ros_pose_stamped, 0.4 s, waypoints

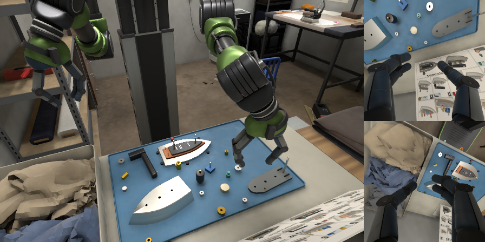R 413 -331 1148, 0 0 -100, -46 89 0, 29, tips 0 -24 145, 12 23 147, -12 23 147. L 667 80 1001, -1 -4 -100, 39 92 -4, 53, tips 0 36 145, 12 -35 146, -12 -34 147. Base. Camera 975 -220 1419, -76 26 -59, 36 93 -4
right_pose: {position: {x: 0.4128, y: -0.3314, z: 1.1482}, orientation: {x: -0.237, y: 0.972, z: -0.001, w: 0.001}}
right_gripper: {position: 0.0295}
right_thumb: {thumb_x: 0.0000, thumb_y: -0.0235, thumb_z: 0.1453}
right_index: {index_x: 0.0115, index_y: 0.0231, index_z: 0.1467}
right_middle: {middle_x: -0.0115, middle_y: 0.0231, middle_z: 0.1467}
left_pose: {position: {x: 0.6669, y: 0.0800, z: 1.0012}, orientation: {x: -0.200, y: -0.979, z: 0.021, w: 0.003}}
left_gripper: {position: 0.0532}
left_thumb: {thumb_x: 0.0000, thumb_y: 0.0357, thumb_z: 0.1451}
left_index: {index_x: 0.0115, index_y: -0.0348, index_z: 0.1462}
left_middle: {middle_x: -0.0115, middle_y: -0.0345, middle_z: 0.1465}
base: {forward: 0.0000, left: 0.0000, turn_left: 0.000}

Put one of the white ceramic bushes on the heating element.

right_pose: {position: {x: 0.4126, y: -0.3311, z: 1.0389}, orientation: {x: -0.237, y: 0.971, z: -0.001, w: 0.001}}
right_gripper: {position: 0.0297}
right_thumb: {thumb_x: 0.0000, thumb_y: -0.0237, thumb_z: 0.1454}
right_index: {index_x: 0.0115, index_y: 0.0226, index_z: 0.1462}
right_middle: {middle_x: -0.0115, middle_y: 0.0226, middle_z: 0.1462}
left_pose: {position: {x: 0.6664, y: 0.0808, z: 0.8920}, orientation: {x: -0.201, y: -0.979, z: 0.021, w: 0.003}}
left_gripper: {position: 0.0536}
left_thumb: {thumb_x: 0.0000, thumb_y: 0.0360, thumb_z: 0.1451}
left_index: {index_x: 0.0115, index_y: -0.0344, index_z: 0.1463}
left_middle: {middle_x: -0.0115, middle_y: -0.0347, middle_z: 0.1465}
base: {forward: 0.0001, left: -0.0001, turn_left: 0.000}
